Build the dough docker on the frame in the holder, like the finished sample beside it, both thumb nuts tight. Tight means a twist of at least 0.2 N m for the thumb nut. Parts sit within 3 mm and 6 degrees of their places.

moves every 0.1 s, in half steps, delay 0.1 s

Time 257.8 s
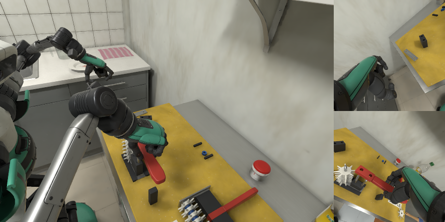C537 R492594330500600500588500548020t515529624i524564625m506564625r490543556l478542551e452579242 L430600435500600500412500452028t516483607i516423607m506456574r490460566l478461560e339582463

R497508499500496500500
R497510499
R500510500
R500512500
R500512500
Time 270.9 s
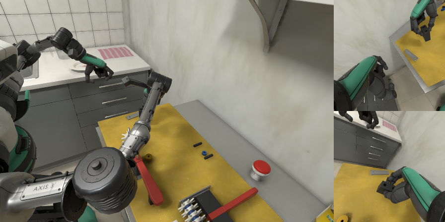C537 R484612402483599500498500600017t515530624i524561626m506563625r490541557l479540552e476578300 L430600435500600500412500452028t516483607i516423607m506456574r490460566l478461560e339582463

R498420403500566500500r499501499l500501499
R497430392500572500500e461456383
R497438387498574501500e454464391
R494448386498572501500e452478401
R494458386498570501500e454492413
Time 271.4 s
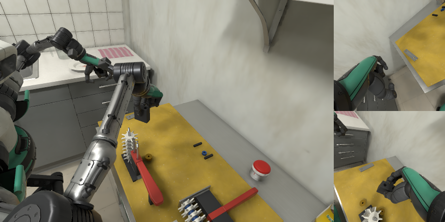C537 R483593376486598510556499583017t515530624i523561626m506562625r490542556l478542551e468567271 L430600435500600500412500452028t516483607i516423607m506456574r490460566l478461560e339582463

R496470390498560501500e460508424
R498478398498548501500e466518437
R500488420496532502500e474518453
R499496445496520502500
R500500469496510502500
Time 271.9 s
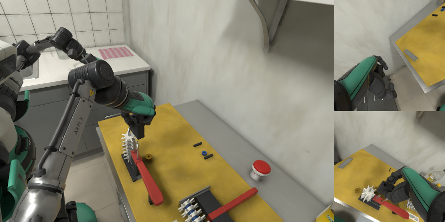C537 R482587351491598516586499551017t515530624i523561626m506562625r490542556l478542551e457569252 L430600435500600500412500452028t516483607i516423607m506456574r490460566l478461560e339582463

R501500484
R501500493497502499500
hold
hold
hold
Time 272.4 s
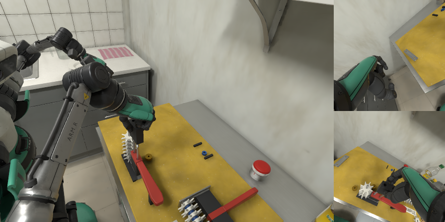C537 R483587348492599515588500547017t515530624i523561626m506562625r490542556l478542551e456571249 L430600435500600500412500452028t516483607i516423607m506456574r490460566l478461560e339582463

R496502500500506500500
R492502502500512500500
R492502502500510500500
R496504502
R498506501
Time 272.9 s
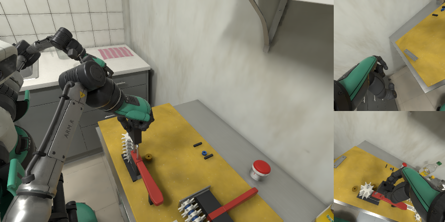C537 R481588348493599515591500542017t515530624i523561626m506562625r490542556l478542551e456570250 L430600435500600500412500452028t516483607i516423607m506456574r490460566l478461560e339582463

R500510500
R500510500
R500510500
R500510500
R500510500
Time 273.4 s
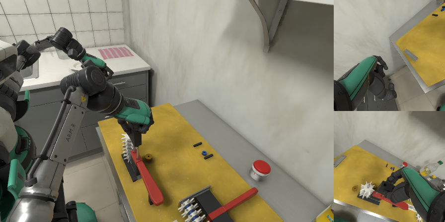C537 R481590348493599515591500542017t515530624i523561626m506562625r490542556l478542551e456571249 L430600435500600500412500452028t516483607i516423607m506456574r490460566l478461560e339582463

R500510500
R499510498
R497512499
R497512499
R499510498
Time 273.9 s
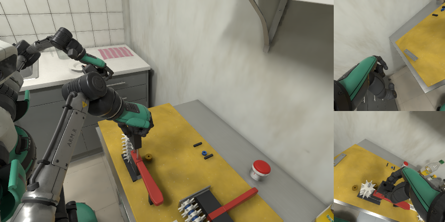C537 R481593348493599516591500542017t515530624i523561626m506562625r490542556l478542551e456572249 L430600435500600500412500452028t516483607i516423607m506456574r490460566l478461560e339582463

R500498500
R502498499
hold
hold
hold
